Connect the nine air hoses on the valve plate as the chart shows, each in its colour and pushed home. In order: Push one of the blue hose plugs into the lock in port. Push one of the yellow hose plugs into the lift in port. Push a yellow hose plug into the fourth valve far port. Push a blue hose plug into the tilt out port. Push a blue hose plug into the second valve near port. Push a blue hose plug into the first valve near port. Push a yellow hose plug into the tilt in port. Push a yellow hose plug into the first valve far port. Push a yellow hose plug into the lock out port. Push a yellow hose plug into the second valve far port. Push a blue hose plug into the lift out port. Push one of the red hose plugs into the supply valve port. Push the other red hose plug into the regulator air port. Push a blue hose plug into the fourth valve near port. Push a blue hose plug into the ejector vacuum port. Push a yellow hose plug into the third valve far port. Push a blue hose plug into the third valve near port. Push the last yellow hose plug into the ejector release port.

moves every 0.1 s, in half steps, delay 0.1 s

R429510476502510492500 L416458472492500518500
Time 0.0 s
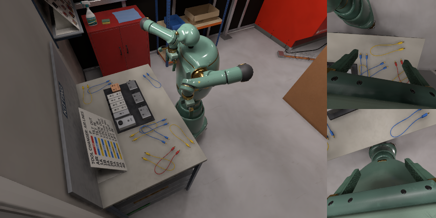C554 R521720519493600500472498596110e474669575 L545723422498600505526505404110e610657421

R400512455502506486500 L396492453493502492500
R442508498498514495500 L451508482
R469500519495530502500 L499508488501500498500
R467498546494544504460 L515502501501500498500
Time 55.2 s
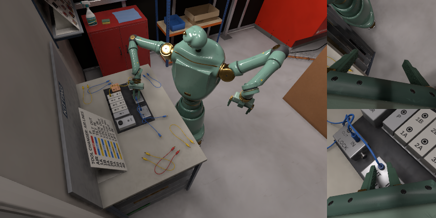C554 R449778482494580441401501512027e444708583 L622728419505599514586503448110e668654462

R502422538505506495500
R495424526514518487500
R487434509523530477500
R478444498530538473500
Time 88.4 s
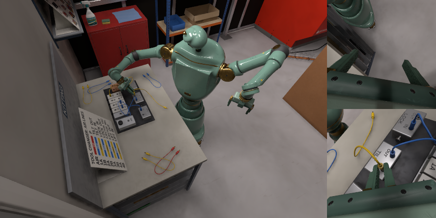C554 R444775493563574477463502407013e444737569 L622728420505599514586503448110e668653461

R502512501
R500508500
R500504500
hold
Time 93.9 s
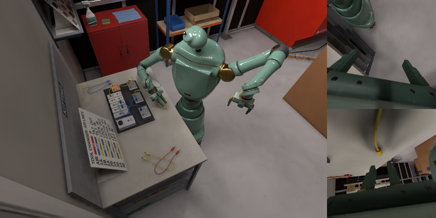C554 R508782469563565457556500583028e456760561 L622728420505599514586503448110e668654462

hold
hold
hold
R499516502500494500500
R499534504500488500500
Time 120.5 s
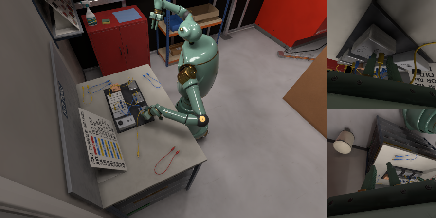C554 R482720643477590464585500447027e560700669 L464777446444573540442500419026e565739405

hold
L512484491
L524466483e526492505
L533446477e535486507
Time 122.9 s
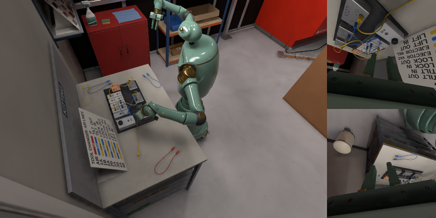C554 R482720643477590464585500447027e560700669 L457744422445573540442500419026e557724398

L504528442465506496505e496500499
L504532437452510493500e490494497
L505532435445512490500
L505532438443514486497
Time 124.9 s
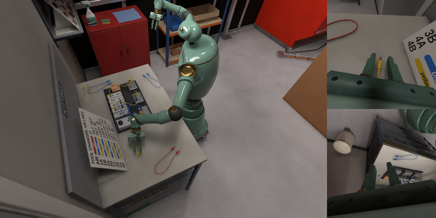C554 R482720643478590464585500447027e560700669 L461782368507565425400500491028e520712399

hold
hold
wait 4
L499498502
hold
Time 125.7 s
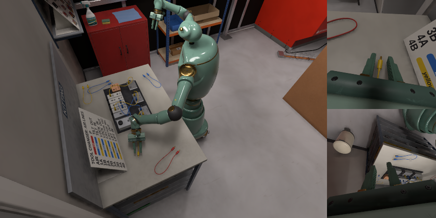C554 R482720643478590464585500447027e560700669 L460782369507565425400500491028e520712399

hold
hold
L498516506500498500500
L496532512
L497536510500498500500
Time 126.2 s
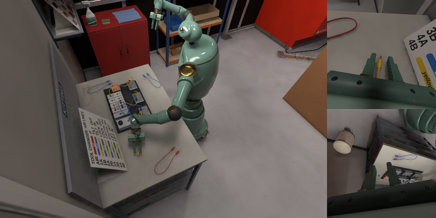C554 R482720643477590464585500447027e560700669 L460784370507566425400500490028e517713400

L499528504
L502520501
L500512500
L500506500
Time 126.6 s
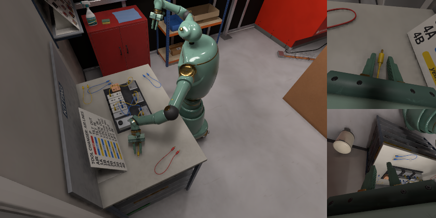C554 R482720643477590464585500447027e560700669 L460790370508565425401500489028e515714401

hold
L502502501501500498472
hold
hold
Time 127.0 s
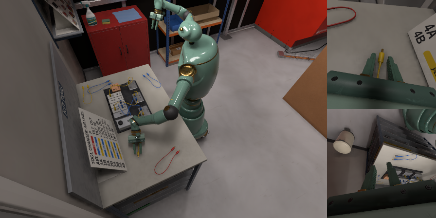C554 R482720643477590464585500447027e560700669 L460790370508565425401500489027e514714401

hold
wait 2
L503480500
L502456501
L498420506506498505500
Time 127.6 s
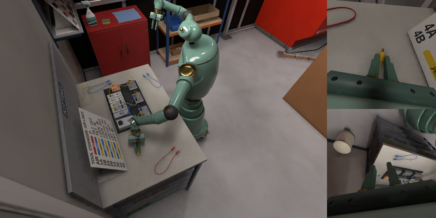C554 R482720643478590464585500447027e560700669 L460788371508566425401500490013e516713400

L493396512511498511500
L485388526518496516500
L475392542525496520500
L465406561531496522500
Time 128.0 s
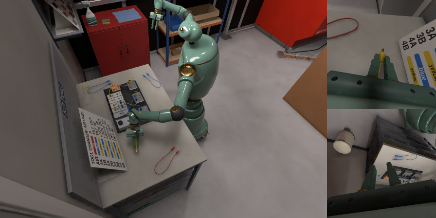C554 R482720643477590464585500447027e560700669 L457767375503573432401492488013e525710398

L455422577534494524500
L447442591537492524500
L441460601539492525500
L439474607542490525500
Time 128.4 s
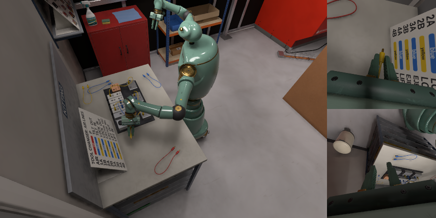C554 R482720643477590464585500447027e560700669 L449753389493586449404481482013e523709398

L438482609544490524500
L438484609547490524500
L438486609548490522500
L437486610548490520500
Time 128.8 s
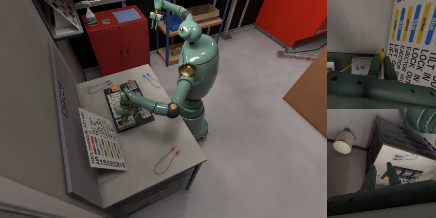C554 R482720643478590464585500447027e560700669 L437749411480595476409473468013e516707401

L437488610549490518500
L437486610551490517500
L438488609549490515500
L437492610549490512500
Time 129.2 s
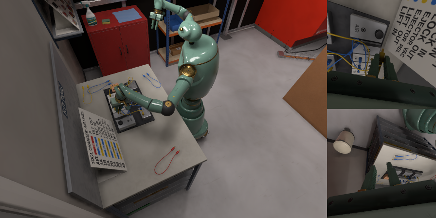C554 R482720643477590464585500447027e560700669 L422746436468594511416477451013e506706405

L437502610548490510500e462484523
L439522607547492508500e459488526
L443540595541492509500
L457568575536494505500
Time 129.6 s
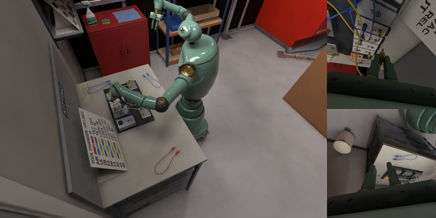C554 R482720643477590464585500447027e560700669 L411747456462585535420489441013e499704410

L470582555529496505500
L484584531520496503500
L493572515510498503500
L498552506
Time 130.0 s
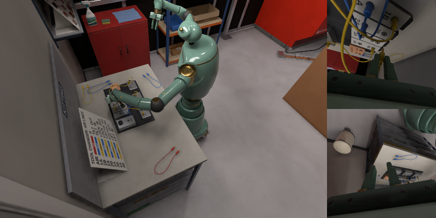C554 R482720643477590464585500447027e560700669 L404764468458575551422500437013e493713414

L499534502
L500516500
hold
hold
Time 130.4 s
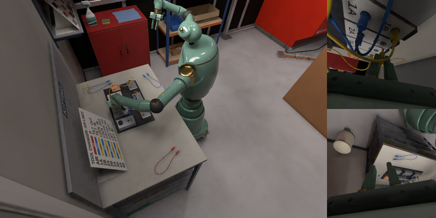C554 R482720643477590464585500447027e560700669 L404770469458574552422500437013e493714414

hold
L504506498502500501500
L507514498503498502500
L507514498
L504510498
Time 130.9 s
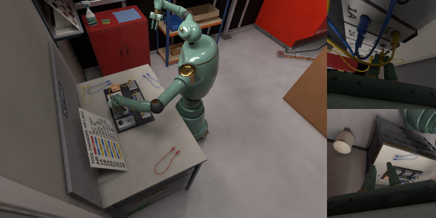C554 R482720643478590464585500447027e560700669 L404772469457573552423500436013e494715414

L501510498
L500512500
L500510500
hold
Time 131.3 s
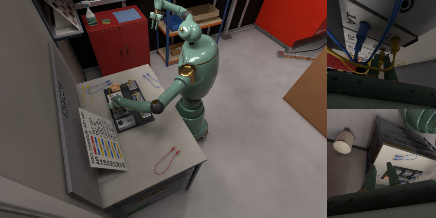C554 R482720643477590464585500447027e560700669 L405774469457573552423500436013e494716414

hold
hold
L500512500
L500520500
L500524500
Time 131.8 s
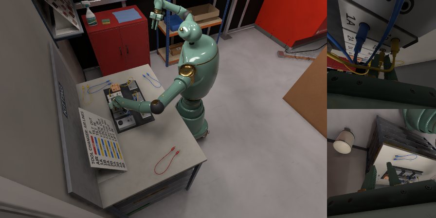C554 R482720643477590464585500447027e560700669 L405775469456573553423500436013e493716414

L500526500
L500526500500502497500
L500520500
L500512500e498496503
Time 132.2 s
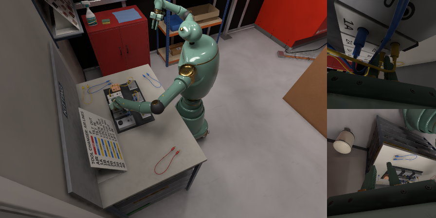C554 R482720643477590464585500447027e560700669 L405776469456573553423500436013e493717414

L500506500
hold
hold
hold
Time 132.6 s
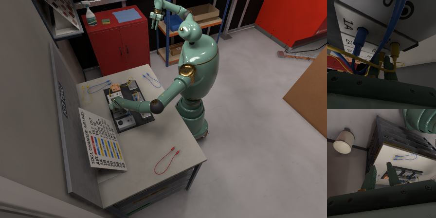C554 R482720643477590464585500447027e560700669 L405776469457573553423500437013e493716414

L500502500
L500498500500500500515
L500498500500500500514
hold
hold
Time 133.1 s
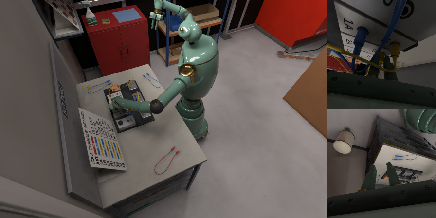C554 R482720643477590464585500447027e560700669 L405776469457574552423500437013e493716414

hold
hold
hold
hold
L510484490
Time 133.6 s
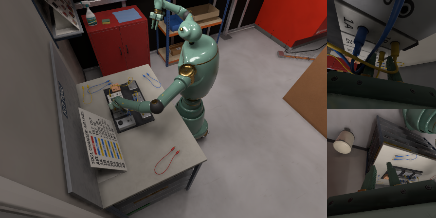C554 R482720643477590464585500447027e560700669 L404776469457573552423500436026e493716414

L519464479
L526434470
L529412472502502501505
L527398498495512509500
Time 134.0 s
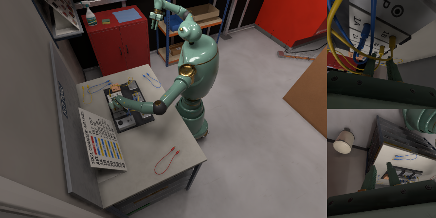C554 R482720643478590464585500447027e560700669 L408767464457573552423500436027e497714411

L522398527489522517496
L524414554483532525500
L530434569479538530500
L535456578478542531500e495486504
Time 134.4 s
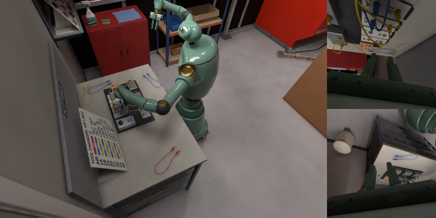C554 R482720643478590464585500447027e560700669 L414748470456572553414483451028e502709407

L539474581477542533500e489488507
L537486582476542534500
L539496581475544536500
L537498579475544536500
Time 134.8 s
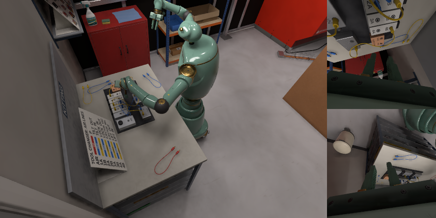C554 R482720643478590464585500447027e560700669 L423743489454570555413452488028e500707409

L538502578476544537500
L537504577475544539500
L535504575473544538500
L535502575473542538500
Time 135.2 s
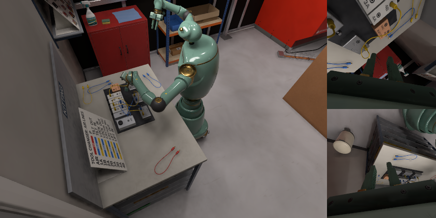C554 R482720643478590464585500447027e560700669 L430744505453568556431432525028e494708413

L537502577472542539500e464494530
L538504575472542539500
L536504574472542539500
L535504575472542539500
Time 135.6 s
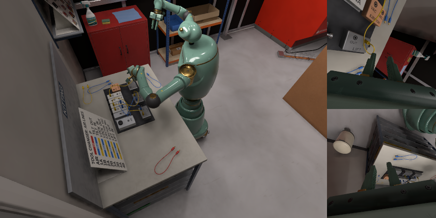C554 R482720643477590464585500447027e560700669 L437745521451566557465425556028e486707421

L535502575472542539500
L538502575472540539500
L538504575472540539500
L537508577472540539500
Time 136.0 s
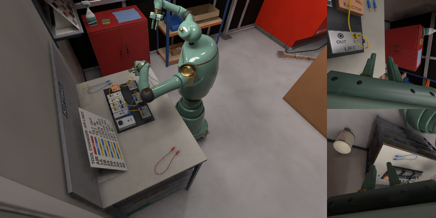C554 R482720643478590464585500447027e560700669 L444746535450564558500433574028e479707429

L535514575472538539500
L536524574472538539500
L536536571472538539500
L534550564472536539500
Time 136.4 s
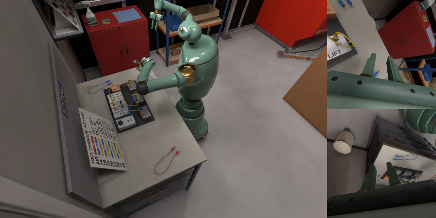C554 R482720643478590464585500447027e560700669 L452751552448561560544459580028e469707449

L530564556472536536500
L524576547473534535500e487530566
L520586536476530534500e493538555
L513592523481524528500
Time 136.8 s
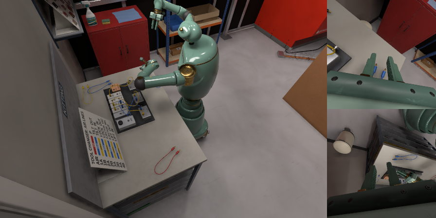C554 R482720643478590464585500447027e560700669 L457766563447560560569489571028e466714463

L509590512485518519500
L505570504
L503546500
L503522500500500500500
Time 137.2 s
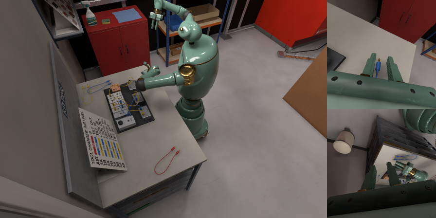C554 R482720643478590464585500447027e560700669 L458780564447559561575500566028e466721467

L501508498
hold
hold
hold
hold
